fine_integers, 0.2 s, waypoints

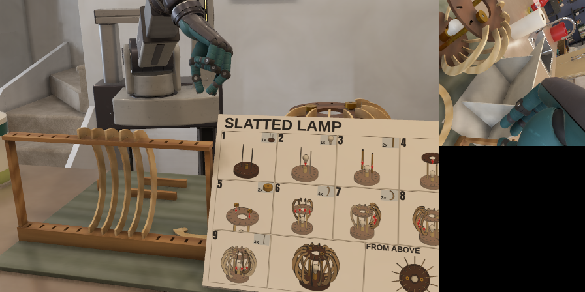R 748 189 1229, 31 -22 -92, 40 91 -8, 10, tips 15 35 122, 24 60 122, 6 60 123, -8 31 78, -18 32 71. Base. Camera 1697 202 1412, -95 1 -30, 2 100 -3
74772,18931,122926,5420,27183,-2238,972,1528,3510,12226,2399,5981,12235,595,5982,12261,-839,3134,7811,-1779,3229,7084,0,0,0

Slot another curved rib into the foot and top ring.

76554,14606,122333,4632,26965,-1684,993,1544,3511,12231,2403,5989,12256,592,5977,12263,-842,3194,7826,-1757,3238,7110,-3,-24,-1
